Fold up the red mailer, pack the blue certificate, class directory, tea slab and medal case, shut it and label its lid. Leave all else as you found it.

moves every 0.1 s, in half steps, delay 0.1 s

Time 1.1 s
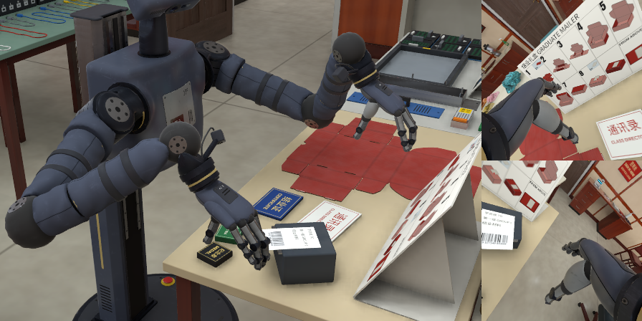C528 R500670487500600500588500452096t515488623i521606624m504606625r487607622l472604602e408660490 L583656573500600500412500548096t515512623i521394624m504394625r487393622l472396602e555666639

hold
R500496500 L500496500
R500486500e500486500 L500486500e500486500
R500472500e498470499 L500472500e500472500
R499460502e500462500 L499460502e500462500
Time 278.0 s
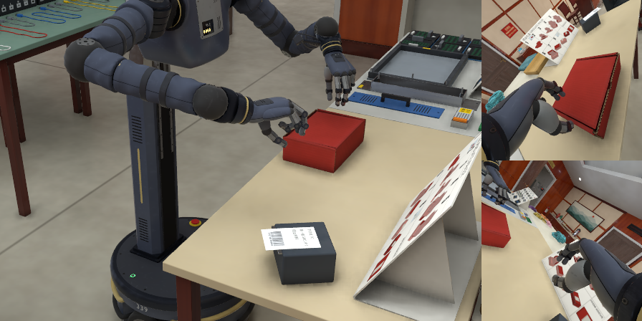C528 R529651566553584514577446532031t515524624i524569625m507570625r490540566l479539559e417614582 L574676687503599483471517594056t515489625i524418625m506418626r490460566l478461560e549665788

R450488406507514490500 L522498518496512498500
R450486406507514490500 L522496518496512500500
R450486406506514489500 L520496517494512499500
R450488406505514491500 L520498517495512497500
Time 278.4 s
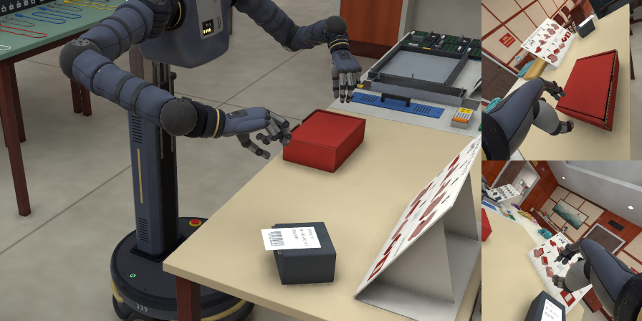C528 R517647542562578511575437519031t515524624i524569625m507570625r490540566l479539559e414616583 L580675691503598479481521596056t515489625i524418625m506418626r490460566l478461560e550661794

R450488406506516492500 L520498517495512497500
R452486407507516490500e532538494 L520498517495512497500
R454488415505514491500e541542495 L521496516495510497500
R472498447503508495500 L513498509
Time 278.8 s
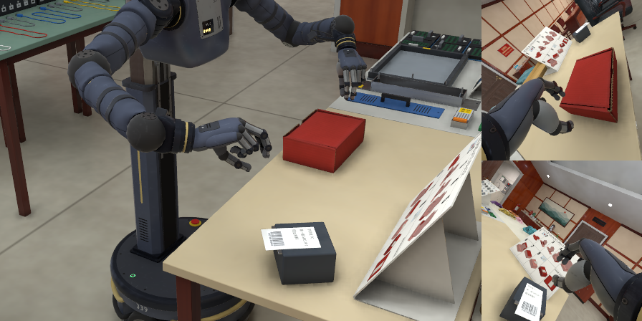C528 R507645524568573508572432509031t515524624i524569625m507570625r490540566l479539559e418621583 L583675694503597475490525596056t515489625i524418625m506418626r490460566l478461560e550659797

R491498482 L505500503500502500500
hold
hold
hold
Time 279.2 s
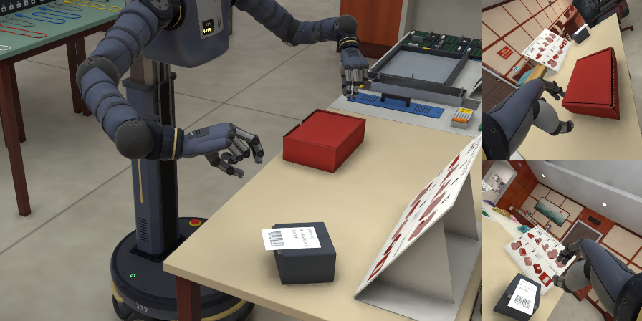C528 R505644520569572507571430507031t515524624i524569625m507570625r490540566l479539559e422624582 L585675695503597475491526596056t515489625i524418625m506418626r490460566l478461560e550658798

hold
L498498499
R502504501
R500510500e498510499 Le505506503
R500518500e497518501 Le508512502
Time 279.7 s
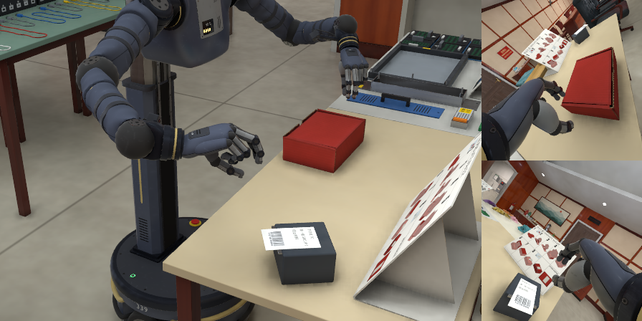C528 R505645520569572507572431507031t515524624i524569625m507570625r490540566l479539559e422624582 L584674695503597475491526596056t515489625i524418625m506418626r490460566l478461560e550658798

R500522500e497524501 Le509516500
R500524500e499528502 Le510518498
R500530500e500532500 Le511522497
R500534500e500536500 L502498501e514524496
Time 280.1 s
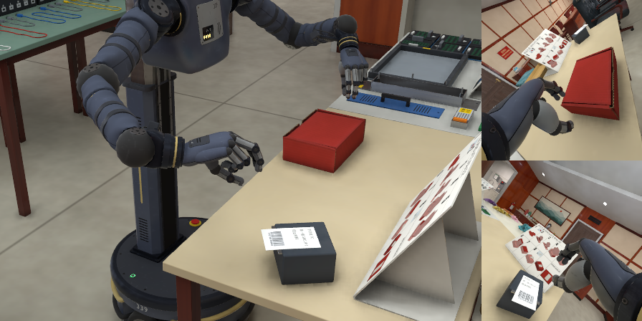C528 R505649520569572507572431507031t515524624i524569625m507570625r490540566l479539559e422629582 L584675695503597475491526596056t515489625i524418625m506418626r490460566l478461560e552662798

R500538500e500538500 Le514526494
R500540500e497540501 Le514526494
R500542500e500540500 Le514526494
R500542500e500540500 Le514526494
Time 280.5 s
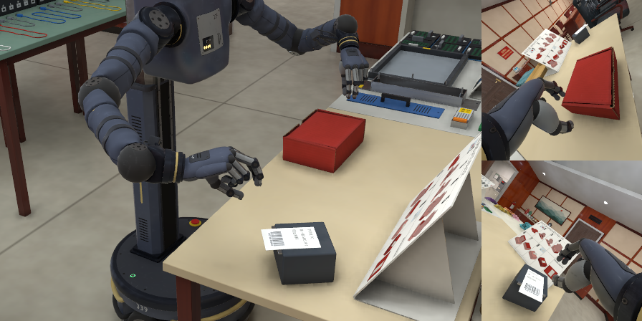C528 R505658520569572507572431507031t515524624i524569625m507570625r490540566l479539559e422637582 L585674695503597475491526596056t515489625i524418625m506418626r490460566l478461560e555667796

R502542501e500542500 Le515526492
R500540500e497542501 Le515526492
R500538500e497540501 Le515526492
R500536500e497538501 Le516526491
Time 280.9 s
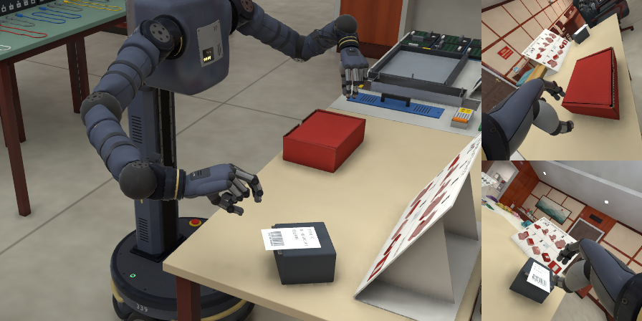C528 R505668520569572507572431507031t515524624i524569625m507570625r490540566l479539559e422648582 L585674695503597475491526596056t515489625i524418625m506418626r490460566l478461560e559674794

R500534500e498536499 Le515524490
R500528500e497532501 L500500500e511522492
R500524500e497526501 Le510516494
R499520502e500522500
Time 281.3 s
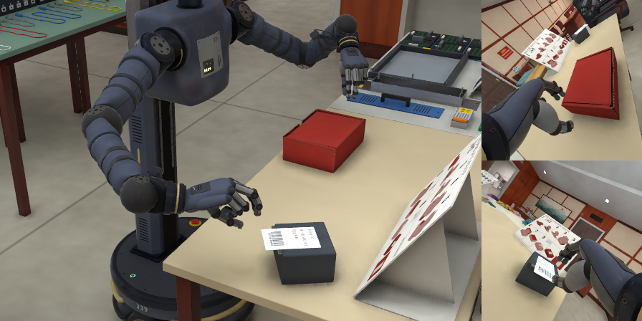C528 R505675520569572507572430507031t515524624i524569625m507570625r490540566l479539559e422655582 L585674695503597474491526596056t515489625i524418625m506418626r490460566l478461560e562679792

R500514500e502516501 L499502502
R500508500
hold
L500500500
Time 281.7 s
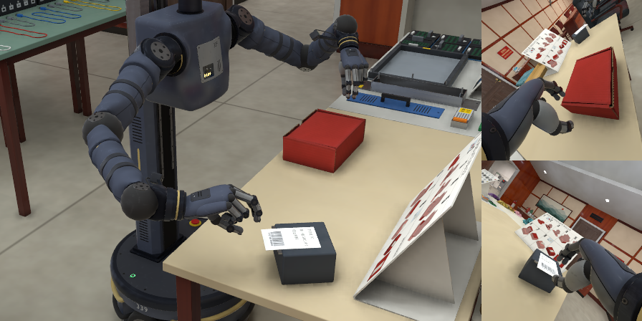C528 R505678520569572507572431507031t515524624i524569625m507570625r490540566l479539559e423657582 L585675695503597475491525596056t515489625i524418625m506418626r490460566l478461560e563680792

hold
hold
R506520501503500486500
R513540500503500472500e528554508
R521548500504500466500e547566509
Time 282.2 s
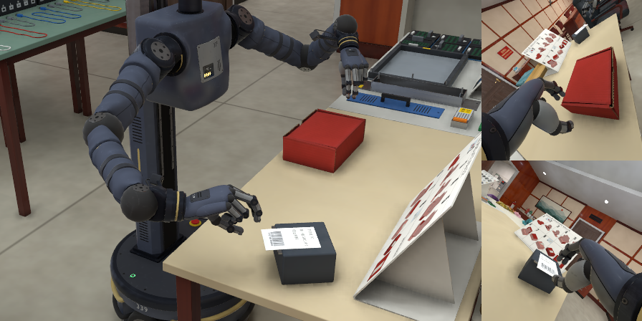C528 R506680520574567507566426507031t515524624i524569625m507570625r490540566l479539559e425663583 L584675695503597475491526596056t515489625i524418625m506418626r490460566l478461560e563680792

R524544501503500468500e558560510
R529532504502500474500e559544508
R536520505502500483500e555528507
R534508504500500491500e544516503
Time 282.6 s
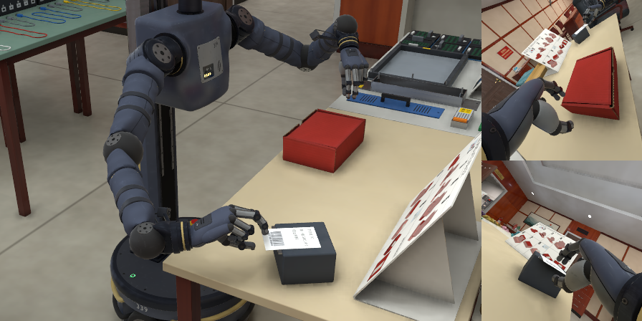C528 R511687520586550509550414505031t515524624i524569625m507570625r490540566l479539559e435671584 L585675695503597475491525596056t515489625i524418625m506418626r490460566l478461560e563680792

R529504504e529508504
R517502502
hold
hold
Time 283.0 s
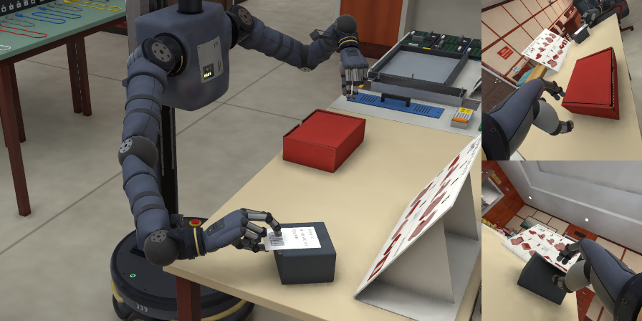C528 R518689521588547509547412505031t515524624i524569625m507570625r490540566l479539559e442674585 L585675695503597475491526596056t515489625i524418625m506418626r490460566l478461560e563680792

hold
Rt500505500i500496500m500495500
hold
Rt500505500i500496500m500495500
Rt500504500i500496500m500494500
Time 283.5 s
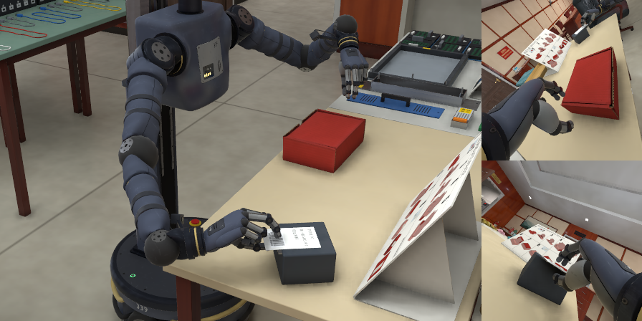C528 R518689521588547509547412505023t515528624i524566625m507566625r490540566l479539559e442674585 L585675695503597475491526596056t515489625i524418625m506418626r490460566l478461560e563680792

Rt500504500i500496500m500495500
Ri500496500m500494500
Rt500504500i500495500m500494500
Rt500504500i500495500m500494500
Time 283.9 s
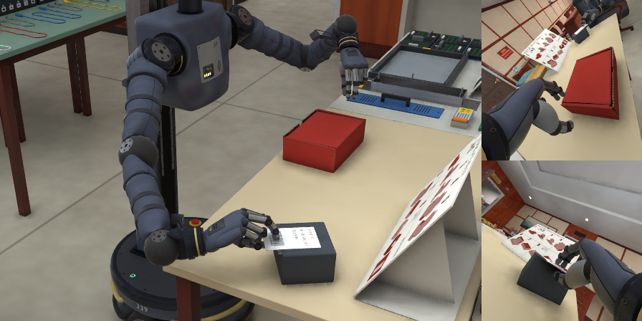C528 R518689521588547509547412505011t516533624i524561625m507558626r490540566l479539559e442674585 L585675695503597475491526596056t515489625i524418625m506418626r490460566l478461560e563680792

Rt499504500i500495500m500494500
Rt499504500i500495500m500499499
Rt500504500i500495500
Rt500504500i500495500
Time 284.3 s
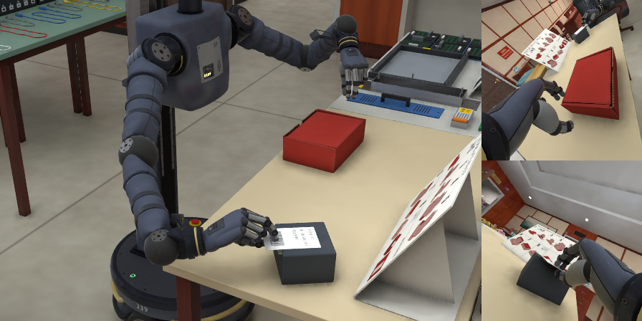C528 R518688521588547509547412505003t515537624i524556626m507556626r490540566l479539559e442673585 L585675695503597475491526596056t515489625i524418625m506418626r490460566l478461560e563680792

R498496499i499500500
R496488500t501507498i498495498m499496499r500500499
R491476500t502514494i497491496m499492497r500500497l500500498
R482464500t502519491i498488495m499490495e472504501
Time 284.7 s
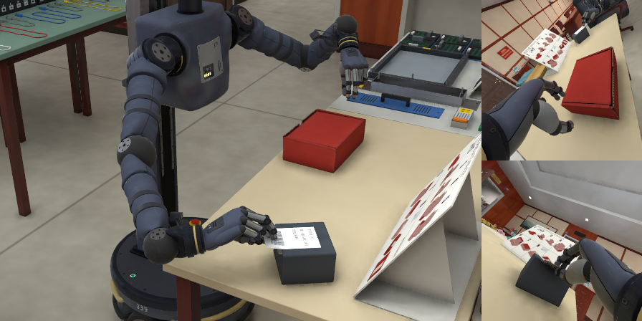C528 R517687521588547509547412505000t515541624i523554626m506554625r490540566l479539559e441673585 L585675695503597475491525596056t515489625i524418625m506418626r490460566l478461560e563680792

R474454498r500500497l501500497e470504502
R470448498499500502500i498490496r500500497e470498502
R474446498500500504500t501517493r500500497l501501497e473492499
R479440498501500507500r500500497e479488498
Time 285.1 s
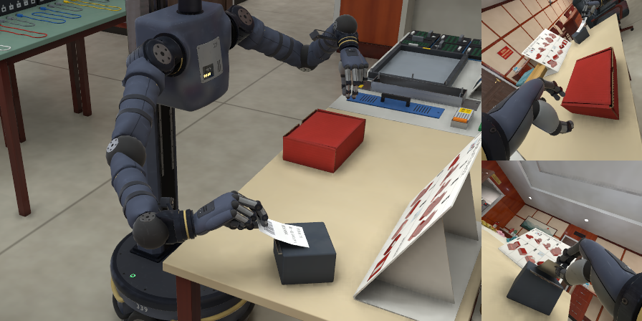C528 R511675520587549508548413505000t515542623i524552625m506553624r490540561l480539556e433673585 L584674695503597475491526596056t515489625i524418625m506418626r490460566l478461560e563680792

R485452499501500507500r500500497l500500498e486490497
R491474500r500501497l500500498e494496499
hold
hold
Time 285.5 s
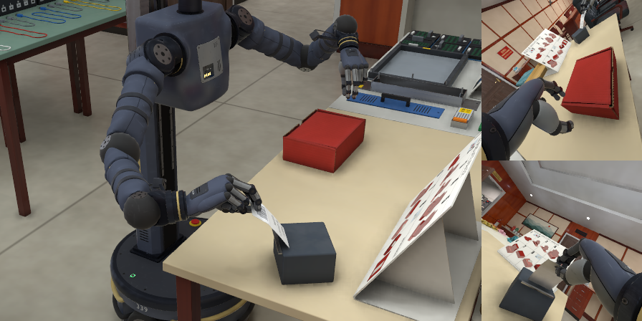C528 R509669520585552509551414505000t515542623i523552625m506553624r491540558l479540553e431672585 L584675695503597475491526596056t515489625i524418625m506418626r490460566l478461560e563680792

Rr499501499l500501499
hold
R500496500
R496472503499500502500t501517493r500501499l500501499
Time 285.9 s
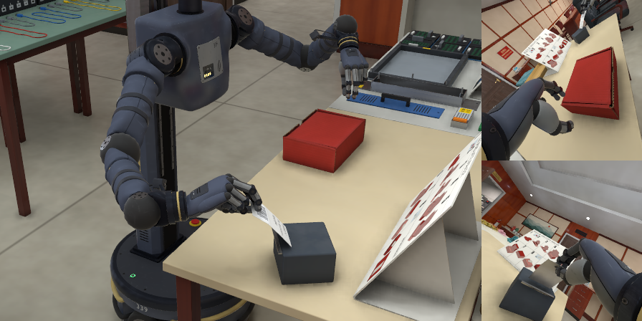C528 R509669520585551509551414505000t515542623i523552625m506553624r490541557l479541552e431672585 L585675695503597475491526596056t515489625i524418625m506418626r490460566l478461560e563680792

R494452511
R510456541499502502500
R531476575
R543490595500504500500e432528530
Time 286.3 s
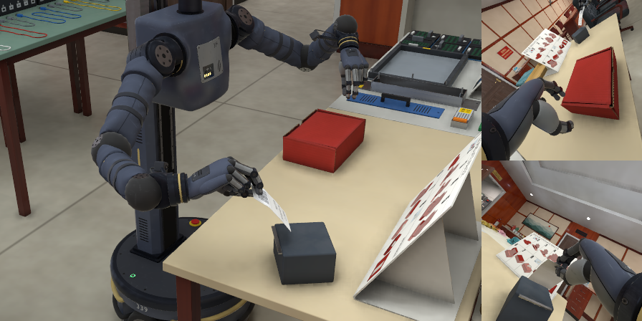C528 R512661529584553507553415505000t515542623i523552625m506553624r490542556l478542551e422674587 L584675695503597475491525596056t515489625i524418625m506418626r490460566l478461560e563680792

R546496597500504500500
R545498599500502500500
R546498597501502498500e468518522
R546498597501502498500e471508516
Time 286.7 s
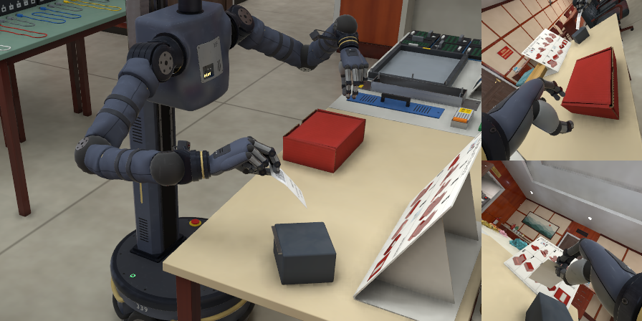C528 R522660550585553505553415503000t515542623i523552625m506553624r490542556l478542551e412678593 L585675695503597475491525596056t515489625i524418625m506418626r490460566l478461560e563680792

R546498597500502500500e477500510
R544500596500504500500e482492504
R544500596e486480497
R546498597498502499500e491462486
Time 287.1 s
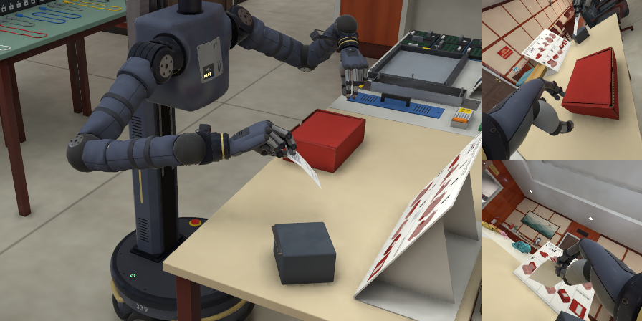C528 R531660568585553503553415502000t515542623i523552625m506553624r490542556l478542551e408677594 L585675695503597475491525596056t515489625i524418625m506418626r490460566l478461560e563680792

R545498594498502499500
R538498579501504498500t500517493r500501499
R529498561
R525498552500502500500
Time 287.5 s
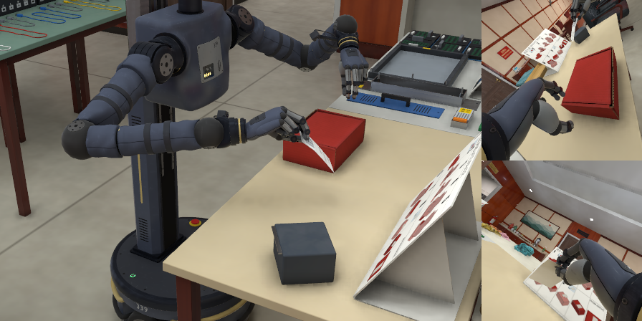C528 R540660586585553501553415501000t515542623i523552625m506553624r490542556l478542551e408666590 L585675695503597475491525596056t515489625i524418625m506418626r490460566l478461560e563680792

R525500552500502500500e521450477
R525500552500504500500e529476484
R527502552500504500500
R527502555500504500500
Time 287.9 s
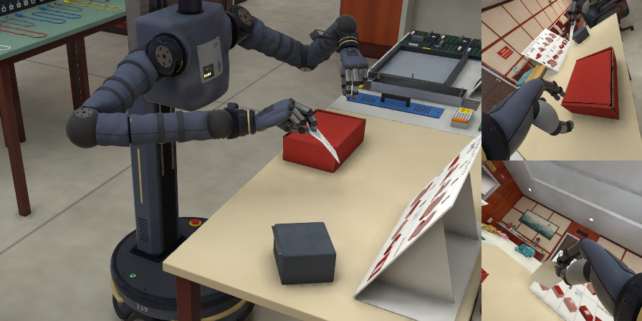C528 R546660599585553499553415499000t515542623i523552625m506553624r490543556l478542551e414656584 L585675695503597475491525596056t515489625i524418625m506418626r490460566l478461560e563680792

R533502570500506500500
R543502586500508500500
R547502595499510502500e600534490
R548502598499512502500e616528494
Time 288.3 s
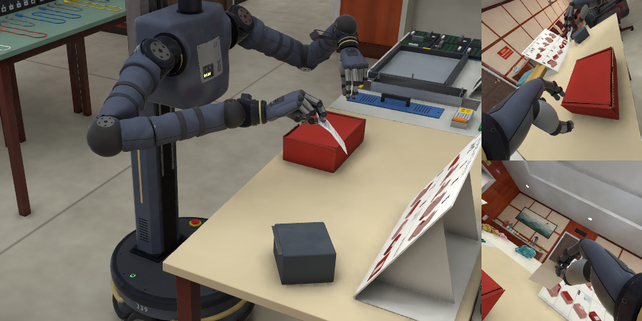C528 R555660616585553494553415496000t515542623i523552625m506553624r490543556l478542551e431662582 L585675695503597475491525596056t515489625i524418625m506418626r490460566l478461560e563680792

R545500599500514500500e629530505
R540502600500518500500
R529504599500522500500
R519504596500524500500e637568566
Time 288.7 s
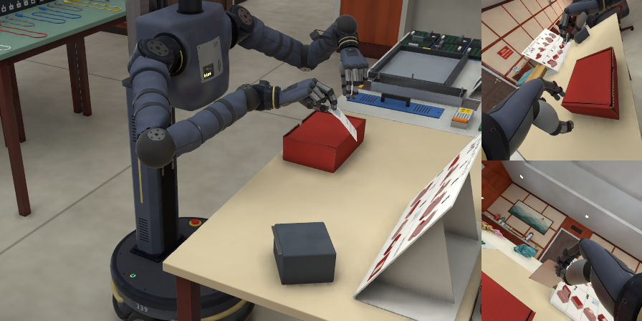C528 R564661638583553483552415489000t514542623i523552625m506553624r490543556l478542551e460671586 L585675695503597475491525596056t515489625i524418625m506418626r490460566l478461560e563680792

R510506593500528500500
R502508591500530500500
R495506590498532499500e609566623
R492506588500532500500e584582646
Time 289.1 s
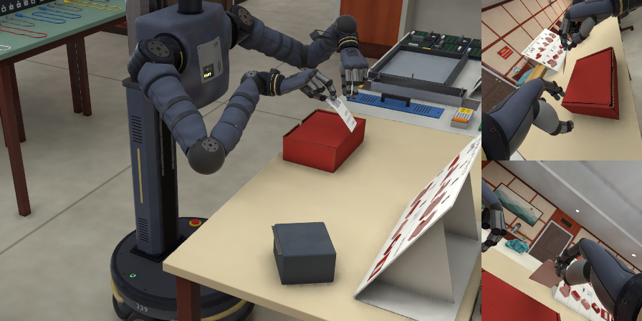C528 R565662655579553468549415480000t514542623i523552625m506553624r490543556l478542551e481681600 L585675695503597475491525596056t515489625i524418625m506418626r490460566l478461560e563680792

R493506560502524501500e548560611
R497502523e516522547
hold
hold
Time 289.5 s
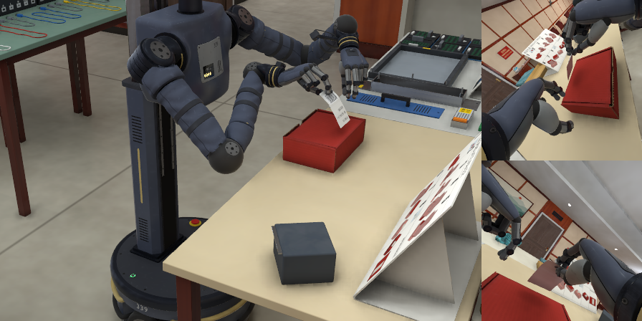C528 R563663665573553458546415473000t514542623i523552625m506553624r490543556l478542551e493693622 L585675695503597475491526596056t515489625i524418625m506418626r490460566l478461560e563680792

hold
hold
R500500500 L500500500
hold
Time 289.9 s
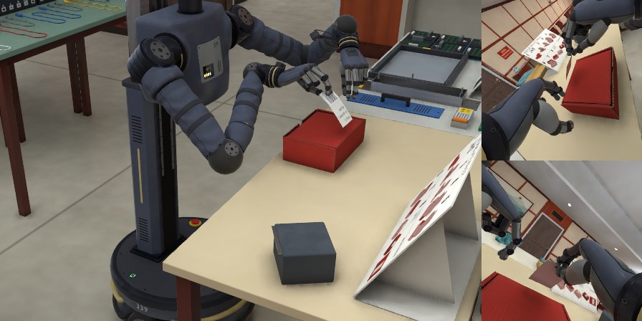C528 R563663665573553458546415473000t514542623i523552625m506553624r490543556l478542551e493693622 L585675695503597475491526596056t515489625i524418625m506418626r490460566l478461560e563680792

Re492494498 Le494496503
R500502500e488488496 Le490490506
Re487484495 Le488486510
Re484482496 L500502500e485484510
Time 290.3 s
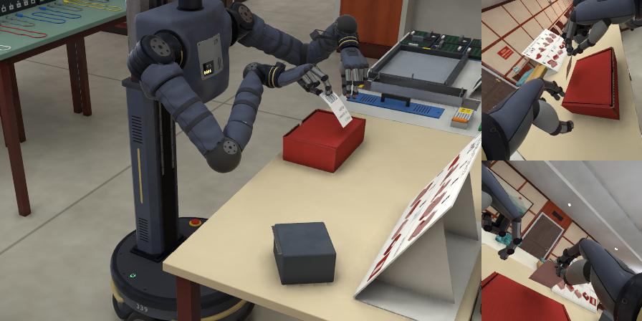C528 R563663665574553458546415473000t514542623i523552625m506553624r490543556l478542551e491691621 L585675695503597474491526596056t515489625i524418625m506418626r490460566l478461560e562678793

Re482478495 L500502500e484480509
Re481476497 Le483478511
Re481474497 Le483476511
Re481472497 Le483474511
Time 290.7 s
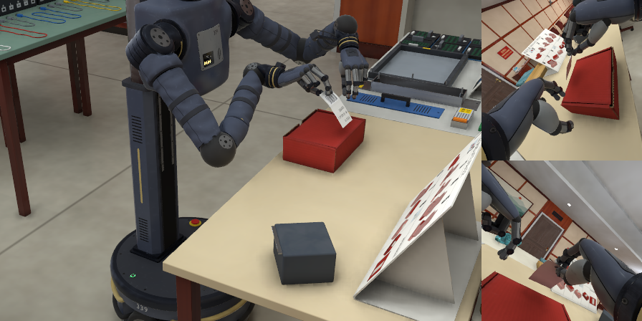C528 R563663665574553458546415473000t514542623i523552625m506553624r490543556l478542551e487685621 L585675695503597474491526596056t515489625i524418625m506418626r490460566l478461560e558673795

Re481472497 Le484474509
Re483472498 Le484474509
Re483472498 Le485474508
Re485474499 Le486476506
